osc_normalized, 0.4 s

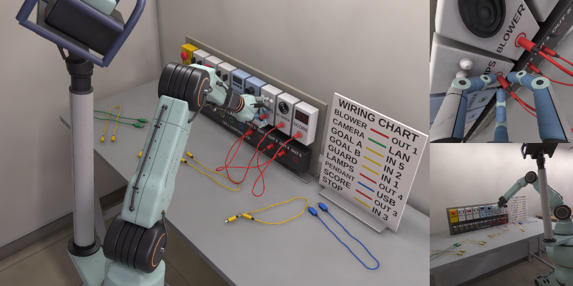R 603 329 195, 78 8 -62, -61 -5 -79, 25, tips 0 -18 145, 19 10 146, -19 10 145. Base. Camera -272 -687 1044, 45 67 -59, 83 -56 -1

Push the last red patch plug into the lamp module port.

[-0.002, -0.001, -0.007, -0.008, -0.011, 0.000, 0.53, 0.000, -0.016, 0.004, 0.002, 0.000, 0.006, 0.000, 0.000, 0.000, 0.000, 0.000, 0.000]
